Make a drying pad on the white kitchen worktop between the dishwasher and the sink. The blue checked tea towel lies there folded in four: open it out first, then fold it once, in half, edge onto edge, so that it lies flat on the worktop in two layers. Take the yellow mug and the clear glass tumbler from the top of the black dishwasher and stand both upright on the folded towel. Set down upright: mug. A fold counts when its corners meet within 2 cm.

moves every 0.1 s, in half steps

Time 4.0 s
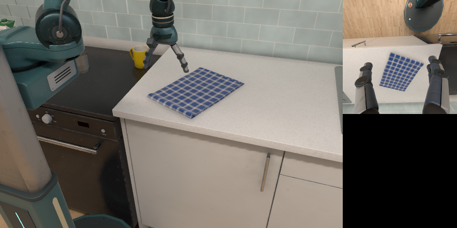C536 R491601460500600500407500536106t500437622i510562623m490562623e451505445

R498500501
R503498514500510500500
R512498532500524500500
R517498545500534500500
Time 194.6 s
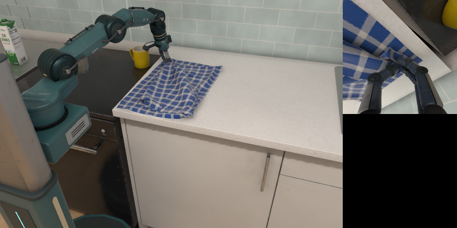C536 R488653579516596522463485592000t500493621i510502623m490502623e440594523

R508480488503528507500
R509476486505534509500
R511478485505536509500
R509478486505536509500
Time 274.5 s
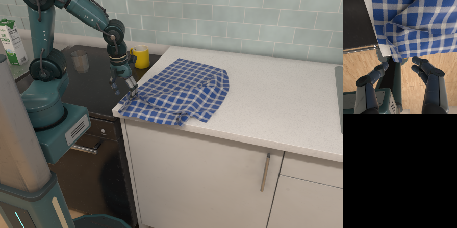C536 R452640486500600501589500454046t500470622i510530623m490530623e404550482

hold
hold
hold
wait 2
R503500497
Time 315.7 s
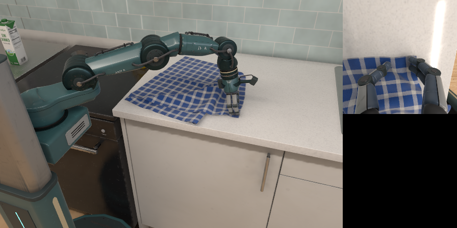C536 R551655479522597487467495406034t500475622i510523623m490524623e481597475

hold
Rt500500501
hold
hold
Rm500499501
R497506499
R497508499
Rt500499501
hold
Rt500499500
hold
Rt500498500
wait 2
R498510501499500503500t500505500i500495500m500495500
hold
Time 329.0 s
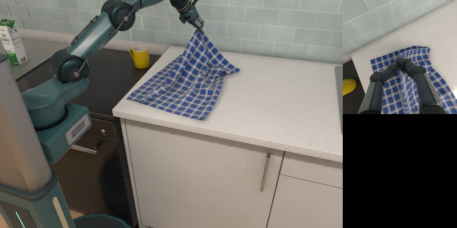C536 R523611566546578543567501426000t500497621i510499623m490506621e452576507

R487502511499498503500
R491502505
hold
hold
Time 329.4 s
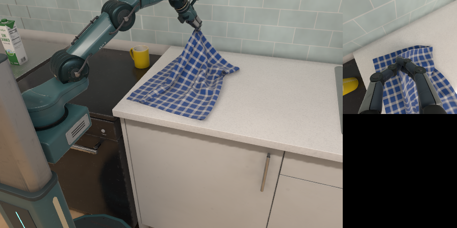C536 R522612568545578543568501427000t500497621i510499623m490506621e452577508

hold
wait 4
R493516509499496498500
R489536521497490499500
R487548528497488499500
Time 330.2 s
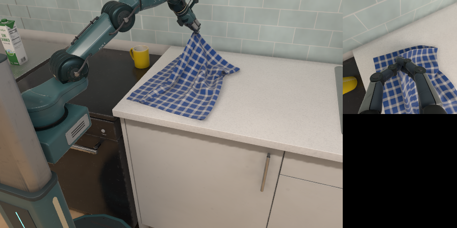C536 R520617571543579544571500430000t500497621i510499623m490506621e451578510

R489552528497490497500
R489554528495490498500
R489556526497490497500
R492556524499490496500
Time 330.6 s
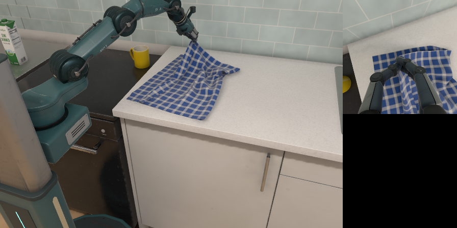C536 R518629578542579545576496435000t500497621i510499623m490506621e452584513

R492556524498490494500
R495558521501490491500
R496558519505492490500
R497552514505494492500e494528511
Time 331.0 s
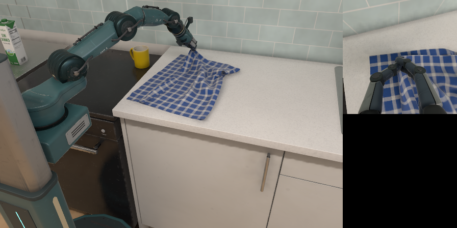C536 R517641583543576548580492440000t500497621i510499623m490506621e451589516

R496542512505494492500
R498524505
hold
hold
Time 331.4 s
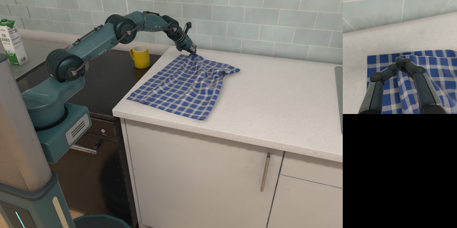C536 R517646584544574550581491442000t500497621i510498622m490506621e450592517

hold
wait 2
R501478491499502503500
R504458481496506506500
R506442472495508508500
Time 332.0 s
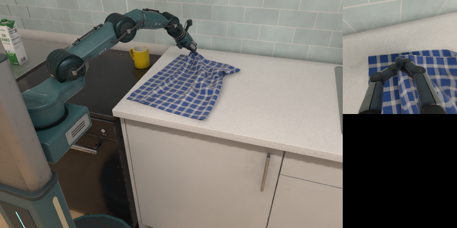C536 R517643584544575549580492441000t500497621i510498622m490506621e450590516

R509432469495508508500
R508428465497510510500
R507426463499512509500
R503424464502512506500
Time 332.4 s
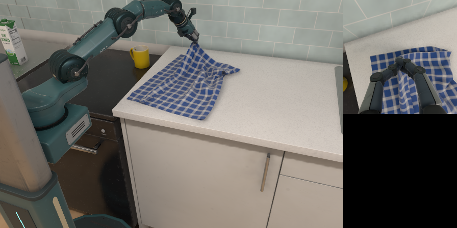C536 R519629577542579544577495436000t500497621i510499622m490506621e452584513

R502426465505512502500
R496432474507510502500
R489438483505506502500
R486450491503504501500
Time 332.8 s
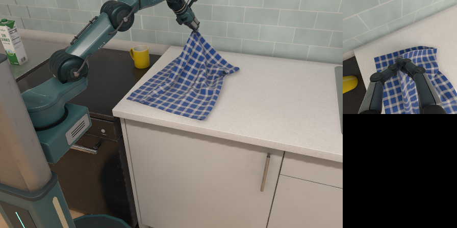C536 R519614571544578544572499430000t500497621i510499622m490506621e450577509

R488464496503502501500
R491480499
hold
hold
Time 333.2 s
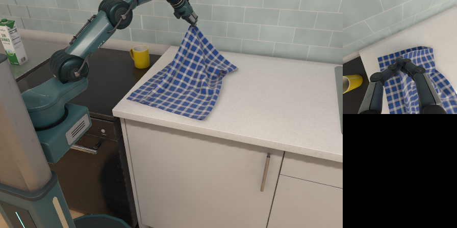C536 R517608571544578544571500429000t500497621i510499622m490506621e449576509

hold
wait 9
R494516507499498498500
R489532515497494499500
R483542524496490500500
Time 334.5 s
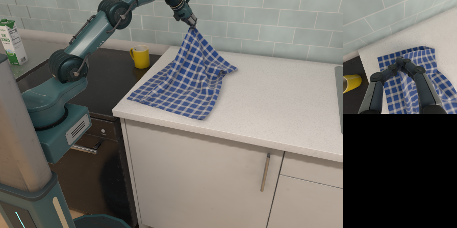C536 R516611573543578544572499431000t500497621i510499622m490506621e449576510

R484546525494488500500
R484550525494490500500
R488550524495492498500
R492552523497492497500
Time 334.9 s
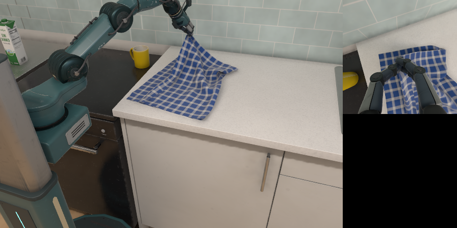C536 R514622578540580544577496436000t500497621i510498622m490506621e449581514

R493554522497492499500
R495554521499492498500
R498554518502492495500
R499556515503494492500
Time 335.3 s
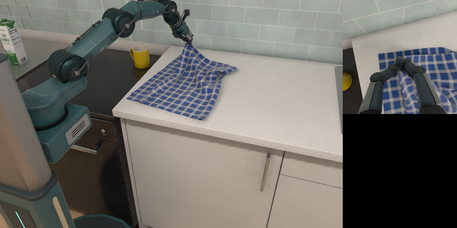C536 R513634583539580546581494441000t500497621i510498622m490506621e449586517

R501554513503494492500
R501546508503494492500
R502536506502496495500
R499520503501498497500
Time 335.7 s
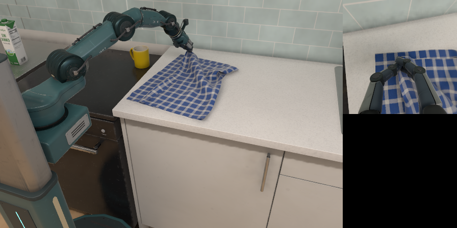C536 R513644586542577549582491444000t500497621i510498622m490506621e449590518

hold
hold
hold
hold
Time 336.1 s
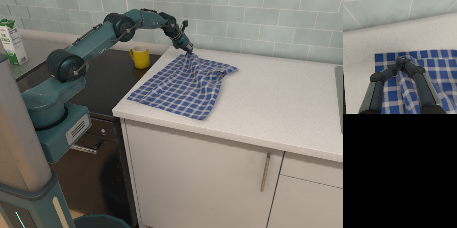C536 R513645586542577549583491444000t500497621i510498622m490506621e449591518

R508502505506500493500
R516508513511500489500
R516518509512500491500
R513524501508500493500
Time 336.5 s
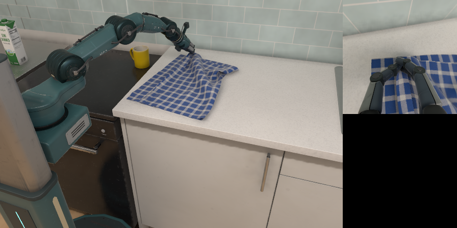C536 R516648589546571554582489444000t500497621i510498622m490506621e450593519

R509528495
R504524494501500497500e499524503
R502516495e499520503
hold
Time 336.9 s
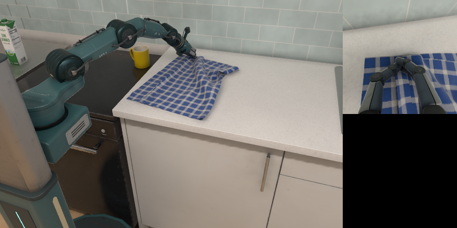C536 R517652588547570554582488444000t500497621i510498622m490506621e450597519

hold
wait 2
R494498500
R490500502501500502500
R487500505
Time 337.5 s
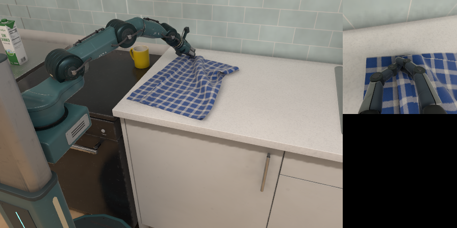C536 R516652589547570554582489444000t500497621i510498622m490506621e450597519

R489500504501500504500
R492498501
hold
hold
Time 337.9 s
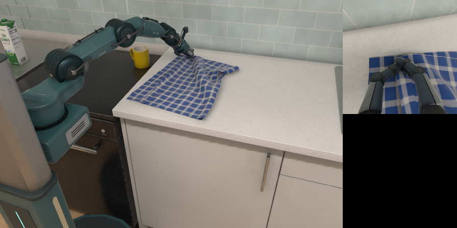C536 R515652590546570554582490444000t500497621i510498622m490506621e449596520

hold
hold
hold
R500498496
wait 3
Rt500519486i500485490m500487493
Rt500500497i500505499m500503500
Rt500476501i500523501m500522502
Rt500468502i500535502m500526503
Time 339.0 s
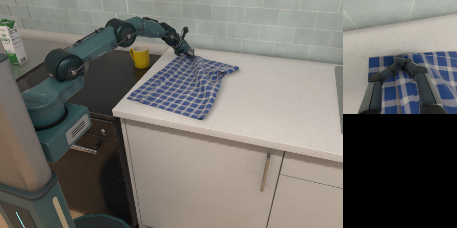C536 R515652589546570554582491443000t500493620i510502621m490512622e449596520

Rt500466502i500536501m500526501
Rt500483500i500521500m500514500
Rt500495499i500508499m500506499
Rm500501500
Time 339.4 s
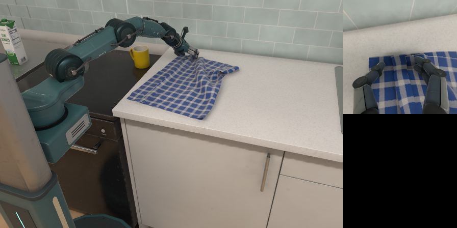C536 R515652590546570554582490444056t500464622i510535623m490535623e449596520

Rt500501500
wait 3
R494500502501496502500
R487504509502488506500
R476506516503488507500
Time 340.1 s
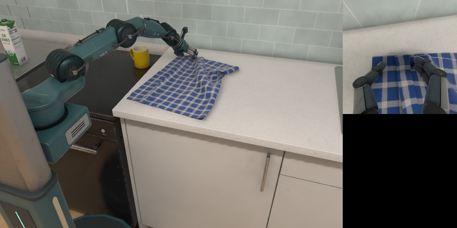C536 R514653591542571556584492447056t500464622i510535623m490535623e450597519

R469502520502492506500
R462500523499496503500
R460498524
R460498524498498501500
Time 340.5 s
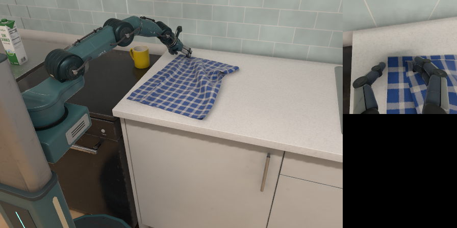C536 R505653597538572558586494450056t500464622i510535623m490535623e447597522

R462498523
R463500521501498502500
R461498521501498502500
R460494520
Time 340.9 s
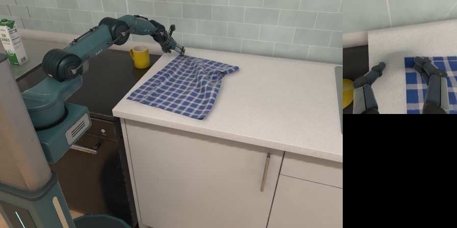C536 R497653602537573558587495451056t500464622i510535623m490535623e443596525

R460484520498498501500
R469458508
R481422495
R490422485
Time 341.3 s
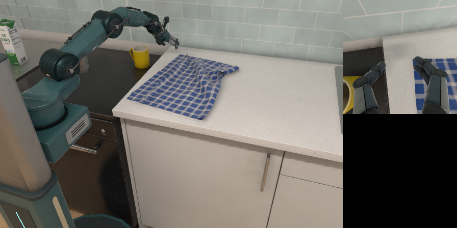C536 R492645604536573558587495452056t500464622i510535623m490535623e437590526

R496458489
hold
hold
R501498497
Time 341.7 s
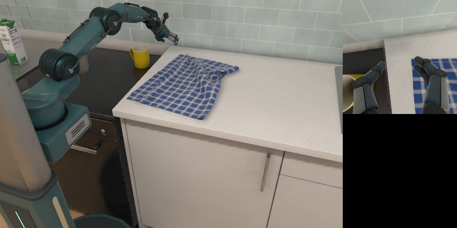C536 R491640603536573558588495452056t500464622i510535623m490535623e437587525

hold
hold
R500496496
hold
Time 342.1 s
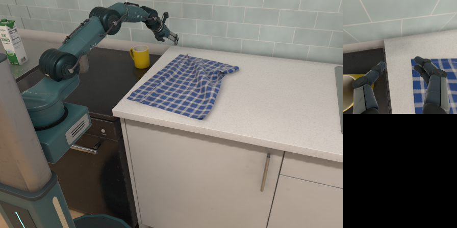C536 R491639603536573558588495452056t500464622i510535623m490535623e437587524

hold
hold
R498496473491500505500t500505500i500495500m500495500
R494492446481500512500
R494488427474500516500t500505500i500495500m500495500
